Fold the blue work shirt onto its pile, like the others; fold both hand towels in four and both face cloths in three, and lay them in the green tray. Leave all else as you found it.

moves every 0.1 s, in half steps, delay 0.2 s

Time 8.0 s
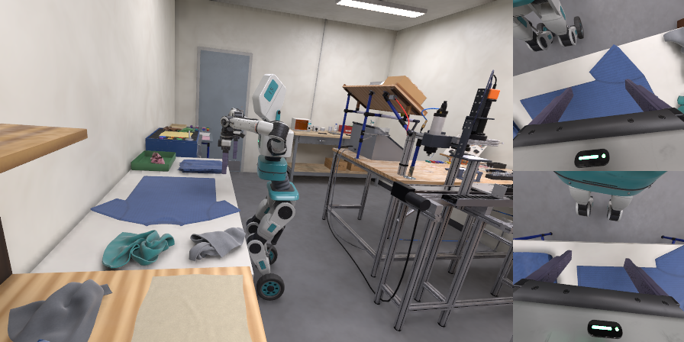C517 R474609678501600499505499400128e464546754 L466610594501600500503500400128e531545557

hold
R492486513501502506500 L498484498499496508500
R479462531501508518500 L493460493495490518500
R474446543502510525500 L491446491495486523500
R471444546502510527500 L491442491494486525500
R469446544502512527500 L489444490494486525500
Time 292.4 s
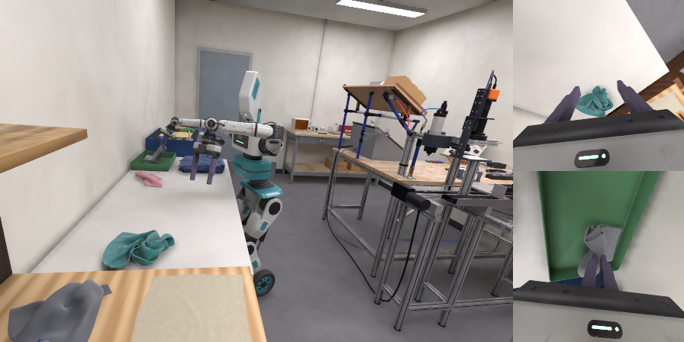C517 R312634784456589513411458480009e416572787 L445607528490596472585494448090e526547558

R536548505506504475500
R534546505505502477500
R532546505505502479500
R530544504503502478500
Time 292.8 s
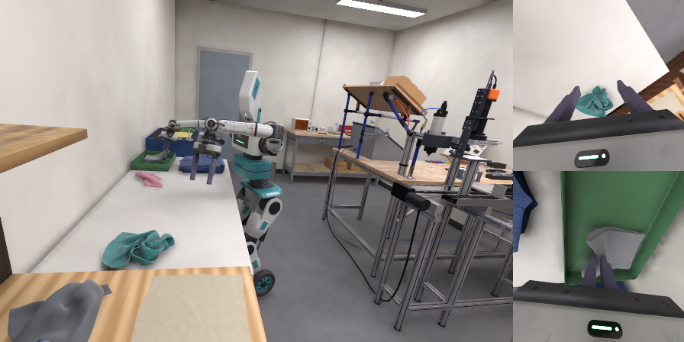C517 R319644785472594518405475480009e413572783 L445607528490596472585494448090e526547558

R522534503503502482500
R514524502502502488500
R508512501
hold
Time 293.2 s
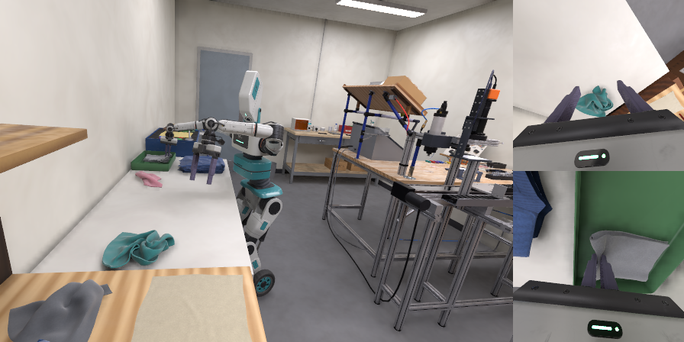C517 R324652786484597521403488481009e409574779 L445607528490596472585494448090e526547558

R500498500500500498500
hold
R500500500
hold
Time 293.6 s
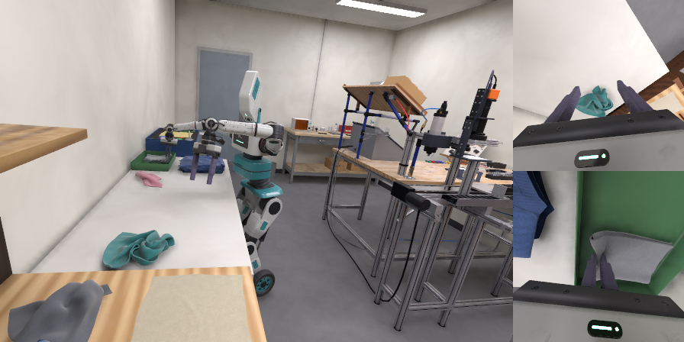C517 R324652786485597521402489481009e408574778 L445607528490596472585494448090e526547558

hold
R502500500
R502502502
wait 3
R500510498502500498500
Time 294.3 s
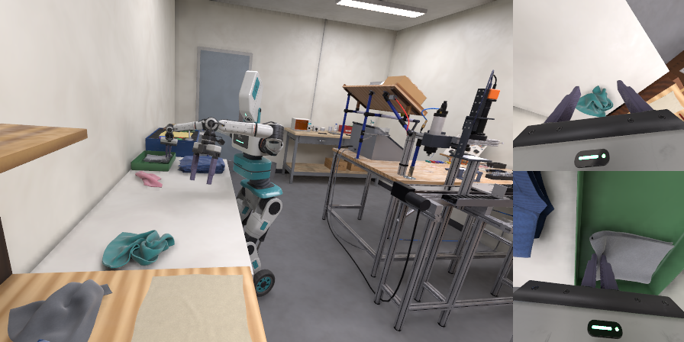C517 R324652787485597521402489481009e409574779 L445607528490596472585494448090e526547558

R501520496503502496500
hold
R500504498500500498500
hold
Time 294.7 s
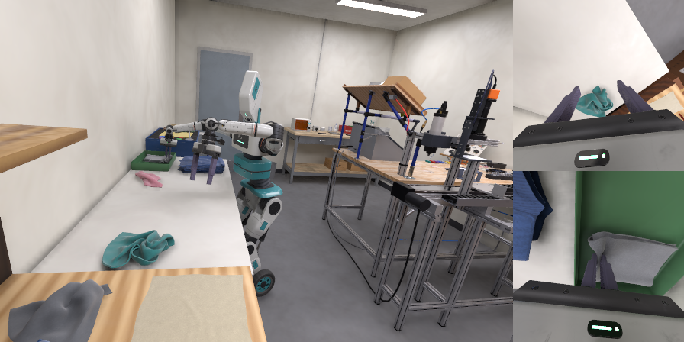C517 R324655786486597522402490482009e407575777 L445607528490596472585494448090e526547558

hold
R500502500
hold
R500502500500500500521
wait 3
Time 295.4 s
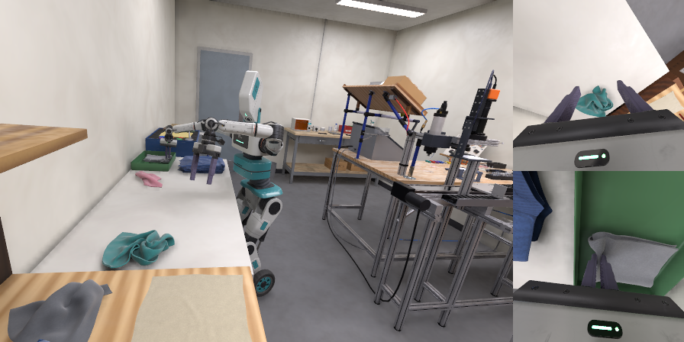C517 R324655786486597522402490482012e407575777 L445607528489596472585494448090e526547558

hold
hold
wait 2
R504490501
R510470501
